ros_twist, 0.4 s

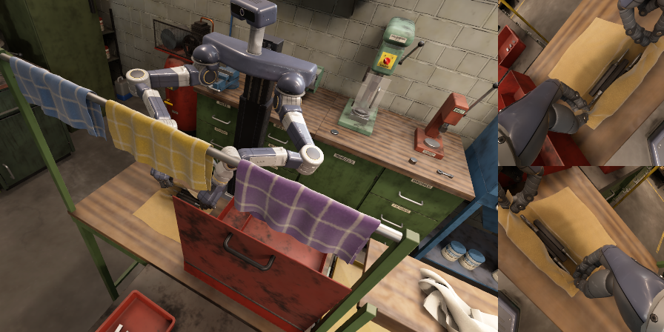R 523 -79 41, -27 0 -96, 93 25 -26, 0, tips 16 45 123, 23 54 124, 6 54 124, -10 43 56, -22 42 51. L 529 115 42, -28 2 -96, -91 31 27, 0, tips 16 -42 123, 24 -53 125, 6 -53 123, -10 -43 56, -22 -42 51. Base. Camera 1132 448 873, -71 -24 -66, -44 89 15

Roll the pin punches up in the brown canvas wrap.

right_twist: {linear: {x: 0.029, y: 0.001, z: -0.002}, angular: {x: -0.03, y: 0.18, z: 0.03}}
right_gripper: {position: 0.000}
right_thumb: {thumb_x: 0.000, thumb_y: 0.000, thumb_z: 0.000}
right_index: {index_x: 0.000, index_y: 0.000, index_z: 0.000}
right_middle: {middle_x: 0.000, middle_y: 0.000, middle_z: 0.000}
right_ring: {ring_x: 0.000, ring_y: 0.000, ring_z: 0.000}
right_little: {little_x: 0.000, little_y: 0.000, little_z: 0.000}
left_twist: {linear: {x: 0.031, y: 0.000, z: -0.003}, angular: {x: 0.05, y: 0.15, z: -0.02}}
left_gripper: {position: 0.000}
left_thumb: {thumb_x: 0.000, thumb_y: 0.000, thumb_z: 0.000}
left_index: {index_x: 0.000, index_y: 0.000, index_z: 0.000}
left_middle: {middle_x: 0.000, middle_y: 0.000, middle_z: 0.000}
left_ring: {ring_x: 0.000, ring_y: 0.000, ring_z: 0.000}
left_little: {little_x: 0.000, little_y: 0.000, little_z: 0.000}
cmd_vel: {linear: {x: 0.000, y: 0.000}, angular: {z: 0.000}}
